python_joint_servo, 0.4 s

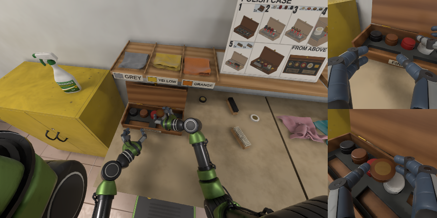R joints -22 0 112 55 -73 42, 541 96 894, 73 55 -39, 65 -75 16, 49, tips 0 -33 146, 12 31 147, -12 33 147. L joints 9 -46 138 65 -41 33, 402 214 890, 92 21 -33, 22 -98 1, 56, tips 0 37 145, 12 -36 147, -12 -36 147. Torso joints 534. Base. Camera 104 11 1531, 59 9 -80, 14 -99 0
right.servo_j([-0.388, -0.001, 1.950, 0.959, -1.269, 0.736])
right.gripper.move(0.049)
right.move_thumb(0.000, -0.033, 0.146)
right.move_index(0.012, 0.031, 0.147)
right.move_middle(-0.012, 0.033, 0.147)
left.servo_j([0.155, -0.797, 2.407, 1.137, -0.714, 0.584])
left.gripper.move(0.056)
left.move_thumb(0.000, 0.037, 0.145)
left.move_index(0.012, -0.036, 0.147)
left.move_middle(-0.012, -0.036, 0.147)
torso.move(0.534)
base.move(0.000, 0.000, 0.000)

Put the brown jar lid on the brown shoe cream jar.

right.servo_j([-0.482, 0.070, 1.863, 0.934, -1.221, 0.753])
right.gripper.move(0.046)
right.move_thumb(0.000, -0.031, 0.145)
right.move_middle(-0.012, 0.031, 0.147)
left.move_index(0.012, -0.035, 0.146)
left.move_middle(-0.012, -0.037, 0.146)
